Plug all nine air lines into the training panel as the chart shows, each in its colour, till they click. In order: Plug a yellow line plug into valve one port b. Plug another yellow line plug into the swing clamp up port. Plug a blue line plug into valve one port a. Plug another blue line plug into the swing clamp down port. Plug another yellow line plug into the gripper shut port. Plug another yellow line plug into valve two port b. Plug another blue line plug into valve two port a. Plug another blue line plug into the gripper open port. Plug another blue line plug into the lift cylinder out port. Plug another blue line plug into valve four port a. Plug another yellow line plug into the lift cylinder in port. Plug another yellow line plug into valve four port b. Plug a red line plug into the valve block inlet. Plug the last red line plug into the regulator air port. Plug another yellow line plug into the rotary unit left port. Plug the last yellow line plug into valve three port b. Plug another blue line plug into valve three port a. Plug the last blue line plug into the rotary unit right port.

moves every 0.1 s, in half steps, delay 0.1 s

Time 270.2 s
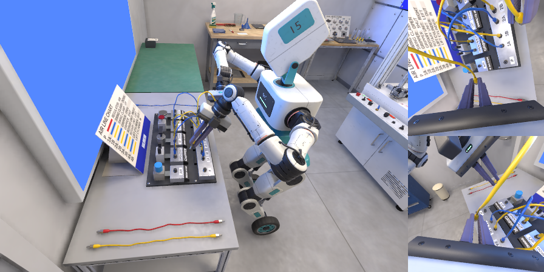C541 R520645438493567426409526533011e528600560 L494644407449586493586551497012e567615353

R437452601507490517500 L557472604526476499500
R436454599505490514500 L554476607524476500500
R433460599505492512500 L550482608524476500500e460464548
R430462599505492512500 L547484611525478502500e468448555
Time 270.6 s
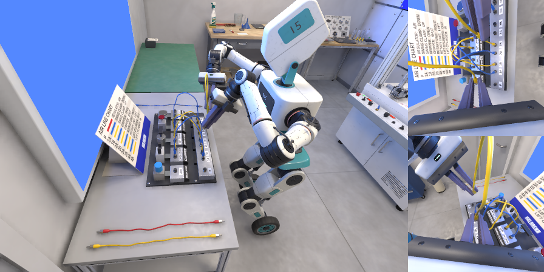C541 R507635459489569428405513527011e535605576 L506638430449586500584550523012e559609361

R426466597505492509500 L545490615525478502500e470442566
R424470596504494507500 L541496619524476500500e464450577
R425478593502494506500 L533502620524474500500
R425484590504494505500 L528506622525474502500
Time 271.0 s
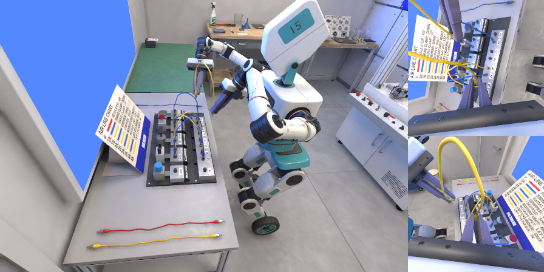C541 R491627480489570429403506522011e539608584 L515636455448585505577545546012e551598375

R424494583504494502500 L519514624527474503500
R426504576503494500500 L509522622527472503500
R429520565502492499500 L497528620528470505500
R433536554502490499500 L486536617529468506500
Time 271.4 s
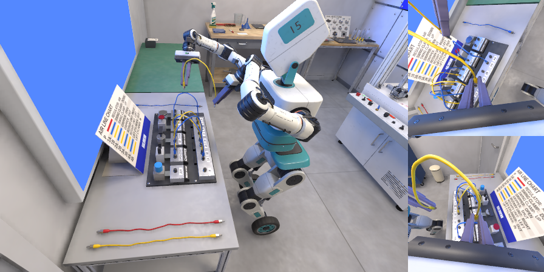C541 R477626496492571430402505517011e538610583 L519639478445583509566537566012e543592399

R441560536503486500500e472514466 L468548608532464506500
R451580517501484502500e471522464 L451556596535462509500
R466602495500482503500 L436562575535462509500
R483616480498480504500 L428566555535462509500
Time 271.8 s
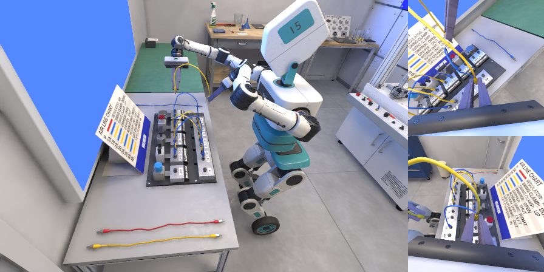C541 R464640505501571430400505504011e532614576 L511651504437577511540520590012e540596421

R495620470500480506500 L429570531532464509500
R503616468499482508500 L441572512528470507500e482564513
R506598479500490506500 L464572502517484504500
R503574495 L487566498
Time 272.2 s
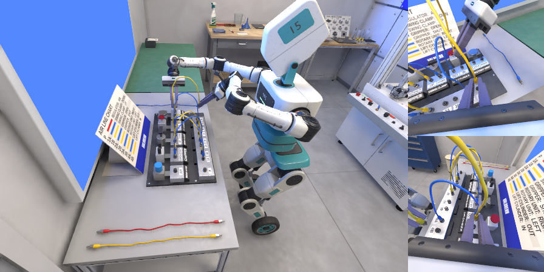C541 R463666498508571430401500490011e528626572 L498666510431571511516501599012e536608429

R501540502 L499540498
hold
hold
R500500500 L499500498
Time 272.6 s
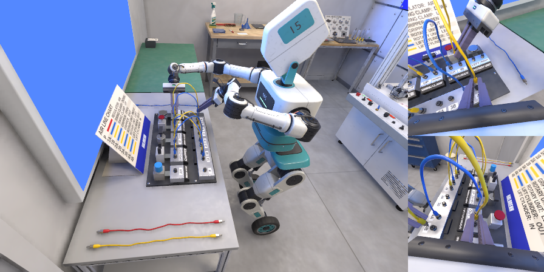C541 R463673498508571430401500489011e528630573 L497674510430571511516500599012e535614429

hold
hold
R497520500 L500518497
R496538498 L500536497
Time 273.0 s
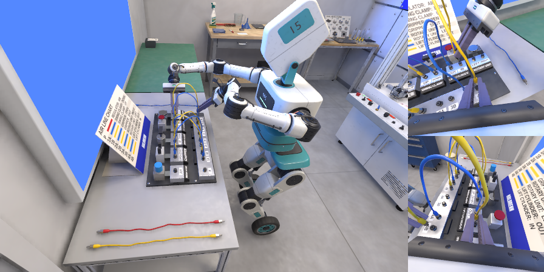C541 R463674498507571430401500490011e528630573 L497674510430571511516500599012e535614429

R496536498 L499536498
R499522498 L500524500
R500520500 L503518500
R500522500 L500518500
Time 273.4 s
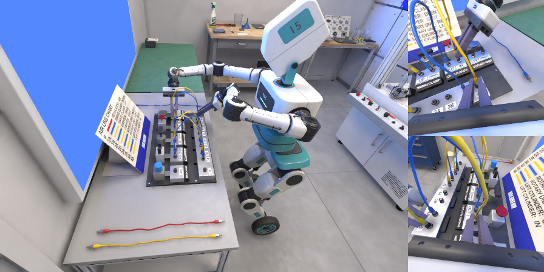C541 R462680498507570429401500490011e528633572 L497681510430571511516500599012e535617429

R499520498 L500514500
L500510500
hold
hold
R499520498 L500518500
